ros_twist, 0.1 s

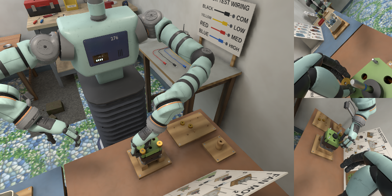R 422 -253 212, 0 0 -100, 51 86 0, 65, tips 12 1 104, 20 78 105, 5 79 105. L 506 -35 123, 1 2 -100, -8 100 2, 12, tips 16 -27 104, 20 -52 104, 5 -53 105. Base. Camera 833 -146 664, -69 30 -66, 43 90 -5

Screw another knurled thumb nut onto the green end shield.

right_twist: {linear: {x: 0.000, y: 0.000, z: 0.000}, angular: {x: 0.00, y: 0.00, z: 0.00}}
right_gripper: {position: 0.065}
right_thumb: {thumb_x: 0.000, thumb_y: 0.000, thumb_z: 0.000}
right_index: {index_x: 0.000, index_y: 0.000, index_z: 0.000}
right_middle: {middle_x: 0.000, middle_y: 0.000, middle_z: 0.000}
left_twist: {linear: {x: 0.004, y: -0.001, z: 0.001}, angular: {x: -0.04, y: 0.06, z: -1.95}}
left_gripper: {position: 0.000}
left_thumb: {thumb_x: -0.013, thumb_y: 0.004, thumb_z: -0.006}
left_index: {index_x: 0.000, index_y: 0.000, index_z: 0.000}
left_middle: {middle_x: 0.002, middle_y: 0.012, middle_z: 0.000}
cmd_vel: {linear: {x: 0.000, y: 0.000}, angular: {z: 0.00}}
